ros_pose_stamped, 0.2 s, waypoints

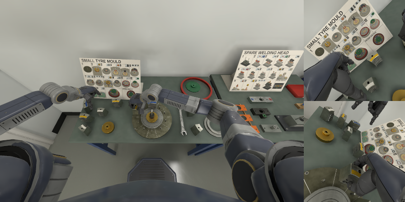R 466 102 91, 3 1 -100, 38 93 2, 34, tips 15 23 124, 23 72 125, 6 72 125, -10 43 56, -22 42 51. L 473 342 172, 0 0 -100, -99 17 0, 63, tips 15 8 124, 15 -97 126, 6 -43 74, -10 -40 66, -21 -39 59. Base. Head 0 56. Camera 106 2 704, 56 0 -83, 0 -100 0
right_pose: {position: {x: 0.4658, y: 0.1021, z: 0.0906}, orientation: {x: 0.192, y: 0.981, z: 0.007, w: 0.012}}
right_gripper: {position: 0.0337}
right_thumb: {thumb_x: 0.0148, thumb_y: 0.0230, thumb_z: 0.1239}
right_index: {index_x: 0.0234, index_y: 0.0717, index_z: 0.1255}
right_middle: {middle_x: 0.0056, middle_y: 0.0717, middle_z: 0.1253}
right_ring: {ring_x: -0.0100, ring_y: 0.0433, ring_z: 0.0558}
right_little: {little_x: -0.0219, little_y: 0.0419, little_z: 0.0509}
left_pose: {position: {x: 0.4726, y: 0.3422, z: 0.1720}, orientation: {x: 0.643, y: -0.766, z: 0.002, w: 0.000}}
left_gripper: {position: 0.0628}
left_thumb: {thumb_x: 0.0148, thumb_y: 0.0077, thumb_z: 0.1242}
left_index: {index_x: 0.0146, index_y: -0.0967, index_z: 0.1263}
left_middle: {middle_x: 0.0062, middle_y: -0.0435, middle_z: 0.0738}
left_ring: {ring_x: -0.0097, ring_y: -0.0403, ring_z: 0.0662}
left_little: {little_x: -0.0214, little_y: -0.0391, little_z: 0.0595}
base: {forward: 0.0000, left: 0.0000, turn_left: 0.000}
head: {pan: 0.002, tilt: 0.972}

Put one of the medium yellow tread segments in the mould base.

right_pose: {position: {x: 0.4651, y: 0.0990, z: 0.0913}, orientation: {x: 0.190, y: 0.982, z: 0.018, w: 0.012}}
right_gripper: {position: 0.0190}
right_thumb: {thumb_x: 0.0190, thumb_y: 0.0651, thumb_z: 0.1058}
right_index: {index_x: 0.0215, index_y: 0.0473, index_z: 0.1173}
right_middle: {middle_x: 0.0052, middle_y: 0.0484, middle_z: 0.1157}
right_ring: {ring_x: -0.0102, ring_y: 0.0436, ring_z: 0.0556}
right_little: {little_x: -0.0212, little_y: 0.0410, little_z: 0.0518}
left_pose: {position: {x: 0.4723, y: 0.3422, z: 0.1722}, orientation: {x: 0.643, y: -0.766, z: 0.002, w: 0.000}}
left_gripper: {position: 0.0633}
left_thumb: {thumb_x: 0.0142, thumb_y: 0.0078, thumb_z: 0.1242}
left_index: {index_x: 0.0145, index_y: -0.1010, index_z: 0.1248}
left_middle: {middle_x: 0.0062, middle_y: -0.0431, middle_z: 0.0734}
left_ring: {ring_x: -0.0097, ring_y: -0.0404, ring_z: 0.0663}
left_little: {little_x: -0.0213, little_y: -0.0392, little_z: 0.0599}
